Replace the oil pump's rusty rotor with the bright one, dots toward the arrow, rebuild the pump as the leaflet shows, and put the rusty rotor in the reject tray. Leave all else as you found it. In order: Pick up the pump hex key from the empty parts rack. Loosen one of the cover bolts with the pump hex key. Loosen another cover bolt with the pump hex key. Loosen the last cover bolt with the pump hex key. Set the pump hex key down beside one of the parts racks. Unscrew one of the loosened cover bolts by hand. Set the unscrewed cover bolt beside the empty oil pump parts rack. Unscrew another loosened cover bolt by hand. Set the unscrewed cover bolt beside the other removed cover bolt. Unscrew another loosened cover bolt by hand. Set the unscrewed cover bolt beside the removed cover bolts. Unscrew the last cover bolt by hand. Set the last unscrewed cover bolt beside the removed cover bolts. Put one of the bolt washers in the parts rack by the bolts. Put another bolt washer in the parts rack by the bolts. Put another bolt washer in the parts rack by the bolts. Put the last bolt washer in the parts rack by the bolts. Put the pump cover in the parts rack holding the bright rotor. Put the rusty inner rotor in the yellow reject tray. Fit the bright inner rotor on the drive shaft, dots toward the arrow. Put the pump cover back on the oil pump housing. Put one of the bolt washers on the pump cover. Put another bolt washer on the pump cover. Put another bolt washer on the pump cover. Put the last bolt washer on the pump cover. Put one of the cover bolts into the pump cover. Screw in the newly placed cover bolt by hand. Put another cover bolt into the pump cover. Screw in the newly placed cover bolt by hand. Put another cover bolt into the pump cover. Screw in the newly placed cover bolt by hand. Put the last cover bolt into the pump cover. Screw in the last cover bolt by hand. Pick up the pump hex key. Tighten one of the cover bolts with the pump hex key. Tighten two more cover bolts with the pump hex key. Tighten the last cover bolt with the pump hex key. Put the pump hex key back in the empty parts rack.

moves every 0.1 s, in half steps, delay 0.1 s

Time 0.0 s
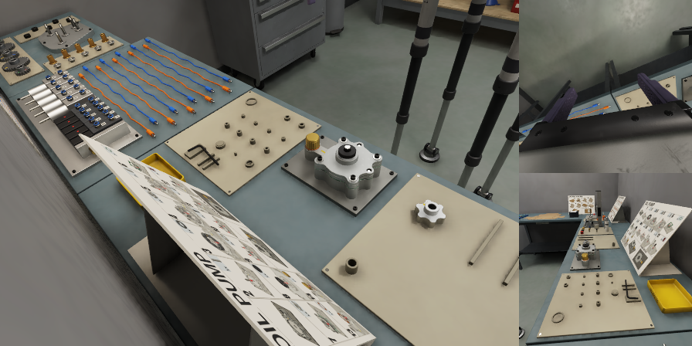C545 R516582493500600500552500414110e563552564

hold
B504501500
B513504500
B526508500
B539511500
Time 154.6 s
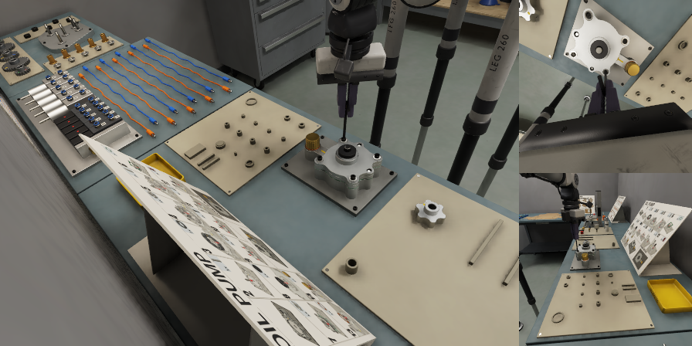C545 R530603388500600500400500506005e497535472

R500504500
R500500500
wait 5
R500502500
R500504500
hold
hold
hold
R500504498
hold
hold
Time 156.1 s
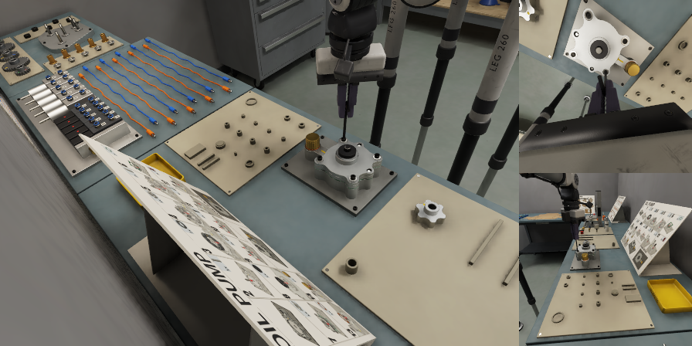C545 R530603388500600500400500506005e497535472

hold
R500502500
hold
R500504500
hold
R500504502
hold
R500502502
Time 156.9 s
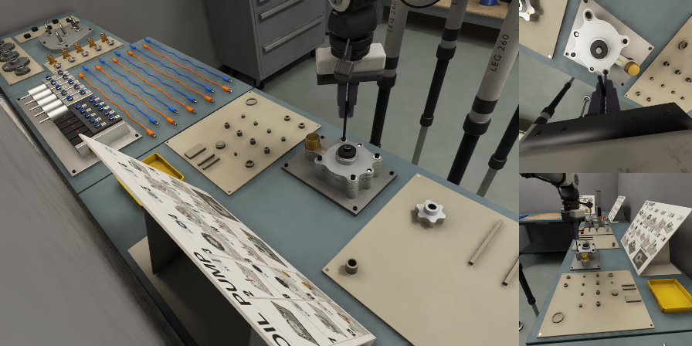C545 R530603388500600500400500506005e497535472

hold
R500504500
hold
hold
hold
R498504500
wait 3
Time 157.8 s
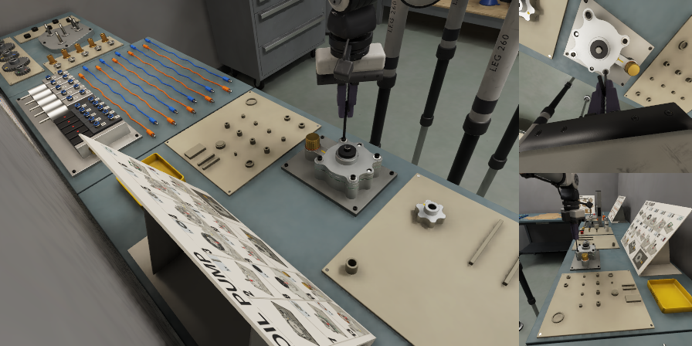C545 R530603388500600500400500506005e497535472

R500502500
hold
R500504500
hold
R502504500
hold
hold
R500502500
hold
R500504500
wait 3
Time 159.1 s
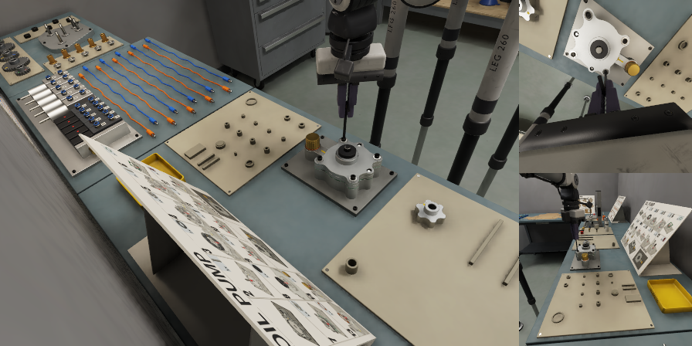C545 R530603388500600500400500506005e497535472

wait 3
R500500500
R500498500498500502500
R500496500
R502494502498500502500
hold
R500498500
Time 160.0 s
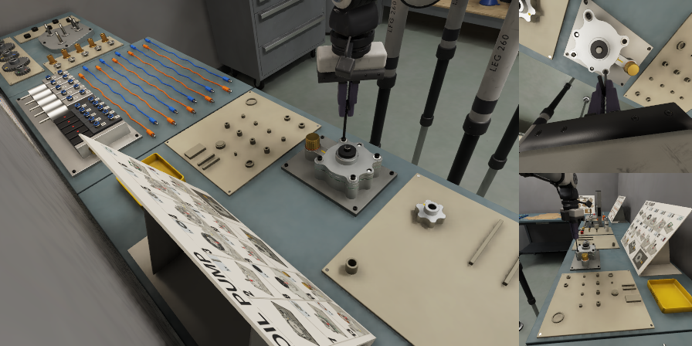C545 R530602389499600499400499506005e498534473

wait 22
R502500500
hold
hold
hold
hold
hold
R500502500
R500504500
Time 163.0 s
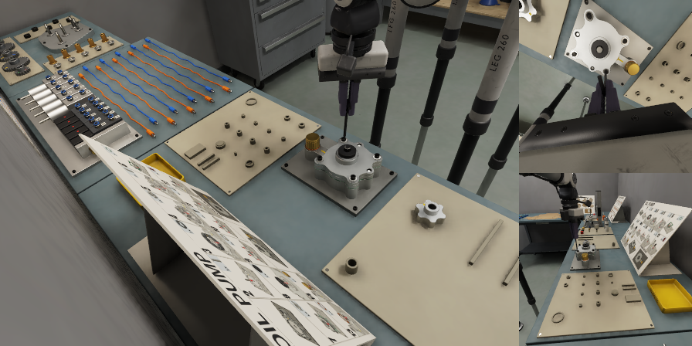C545 R531602389499600499400499506005e498534473

R500504500
R498504500
R498504500
R500504500
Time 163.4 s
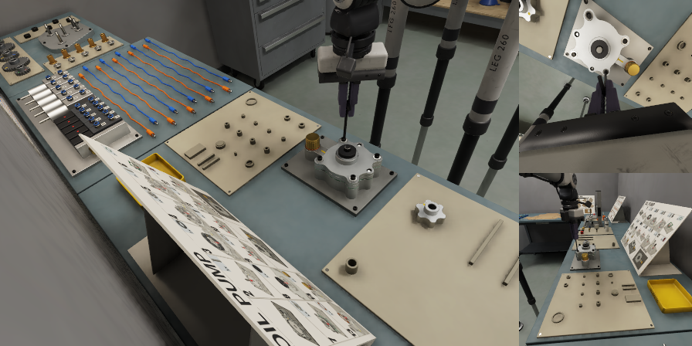C545 R530603389499600499400499506005e498534473

R500504500
hold
R500500500
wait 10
R500502500
R500504500
hold
R500504500500496500500
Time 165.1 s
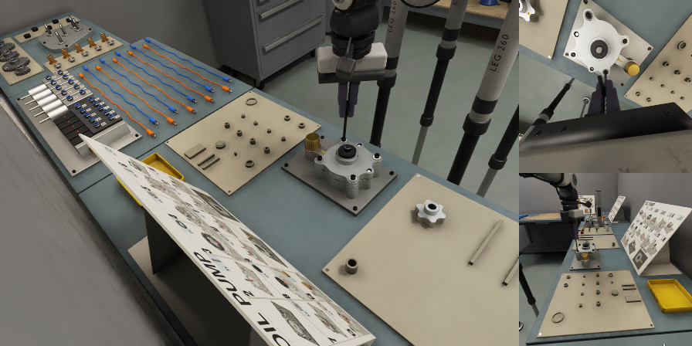C545 R530603389499600499400499506005e498534473

R500504500500490500500
R500504500500486500500
R500504500500484500500
R500504500500482500500
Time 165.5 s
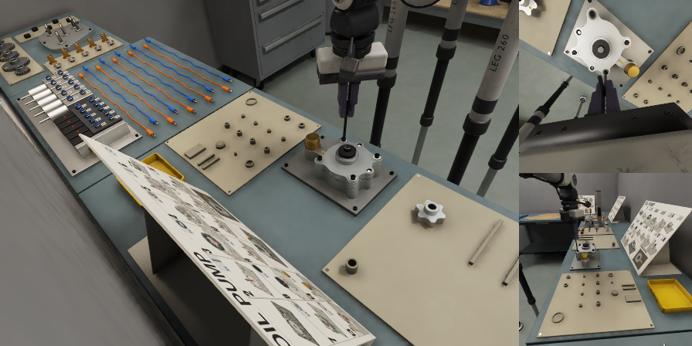C545 R530603389499600499400499499005e497535473

R500504500500482500500
R500504500500484500500
R500504500500484500500
R500504500500484500500
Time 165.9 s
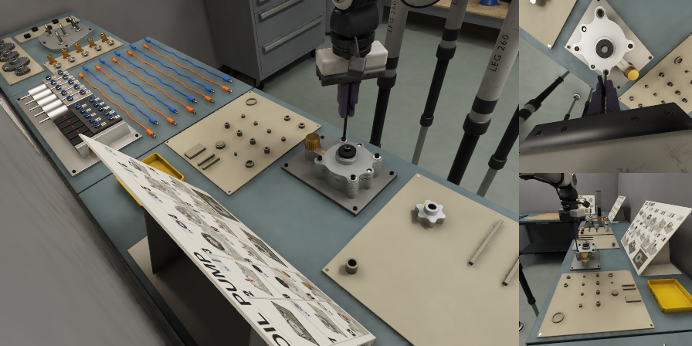C545 R531603388499600498401499486005e497536473

R500502500500484500500
R500504500500484500500
R500504500500482500500
R500504500500482500500
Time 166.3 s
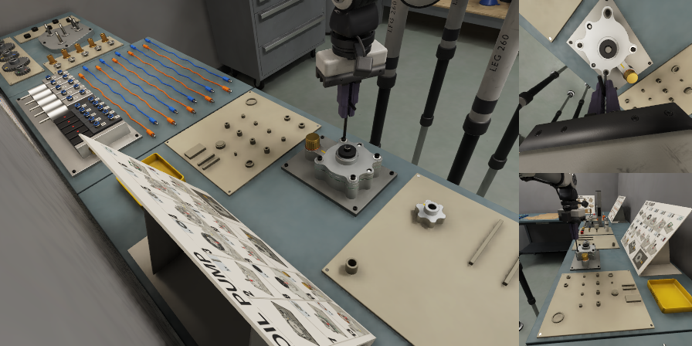C545 R531603388499600498403498475005e496538473

R500502500502484500500
R500504500502484500500
R500504500500484500500
R500504500500484500500
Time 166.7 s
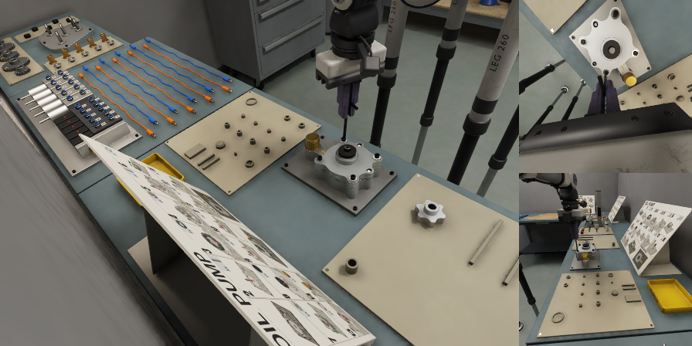C545 R531603388499600499407499463005e496539472

R500502500500482498500
R500502500500482498500
R500504500500484500500
R500504500500484500500
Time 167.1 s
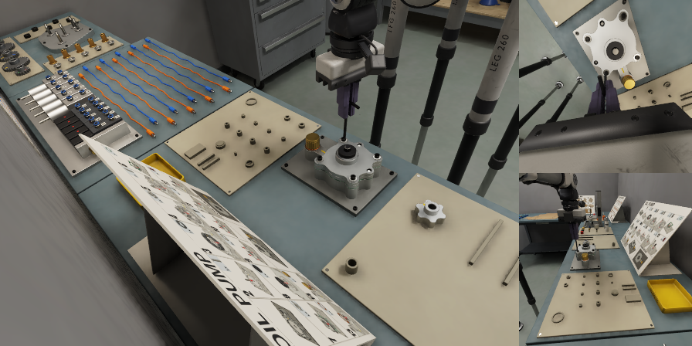C545 R531603388500600498412499452005e496540473

R500504500500484500500
R500502500500484500500
R500504500500484500500
R500504500500482500500
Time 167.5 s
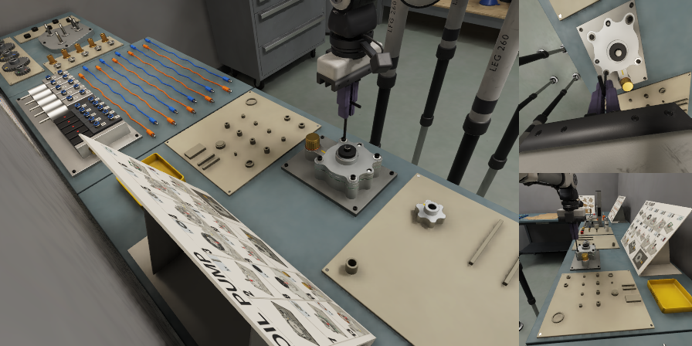C545 R531603388500600498419499442005e495542473

R500504500500482500500
R500502500500484500500
R500504500500484500500
R500504500500484500500
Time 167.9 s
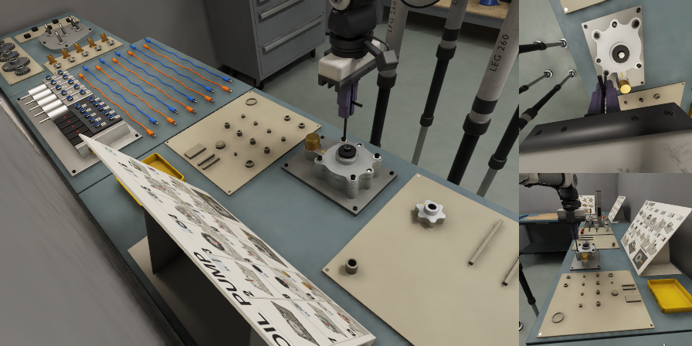C545 R531603388500600498427499432005e495543473

R500504500500484500500
R500502500500484500500
R500504500500484500500
R500504500500482500500
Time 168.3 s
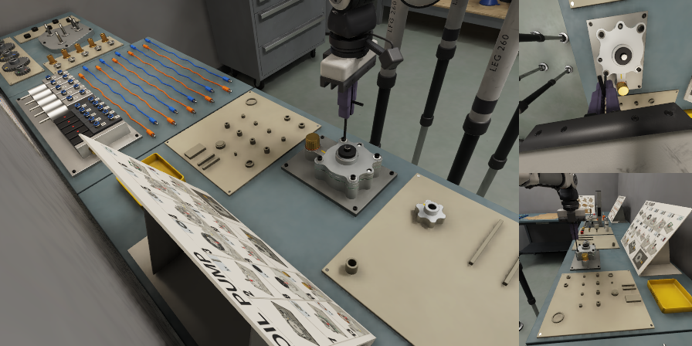C545 R531603388500600498435499424005e495544473

R500504500500482500500
R500502500500484500500
R500504500500484500500
R500504500500484500500
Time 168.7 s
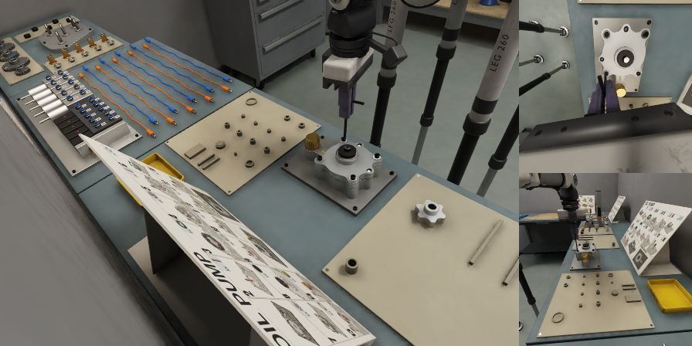C545 R531603388501600498445499416005e494545473

R500504500500484500500
R500502500502484500500
R500504500502482500500
R502504500500482500500
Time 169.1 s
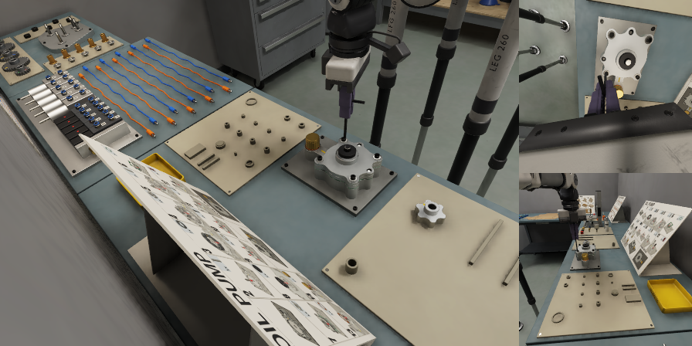C545 R531603388501600499456499410005e494546473

R502502500500484500500
R500502500500484500500
R500504500500484500500
R500504500500484500500
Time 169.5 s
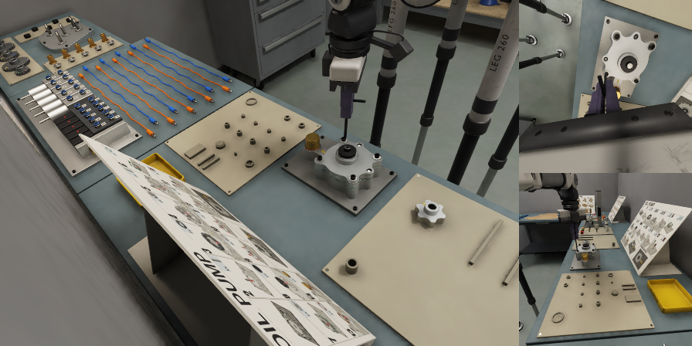C545 R531603388501600499467499405005e494547472

R500504500500484500500
R498502500500484498500
R500502500500484500500
R500504500500484500500
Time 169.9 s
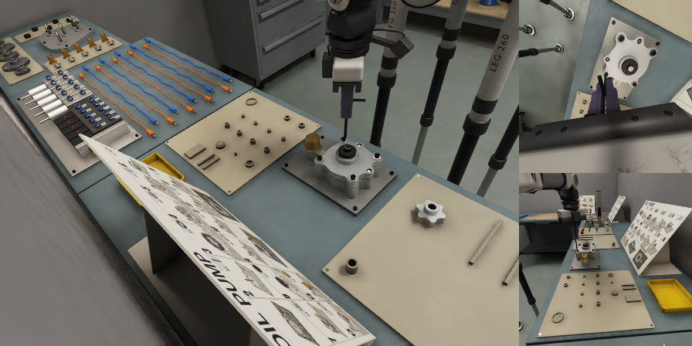C545 R531603388502600499479499402005e494549472

R500504500500484500500
R500502500500484500500
R500502500500484500500
R500504500500484500500
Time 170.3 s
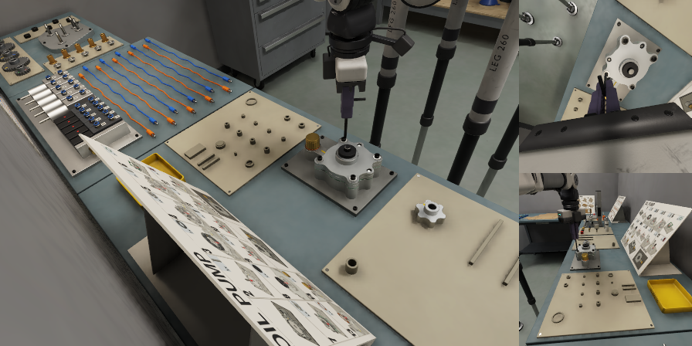C545 R531603388501600499491499400005e493550472

R500504500500484500500
R500504500500484500500
R500502502500482500500
R500504502500482500500
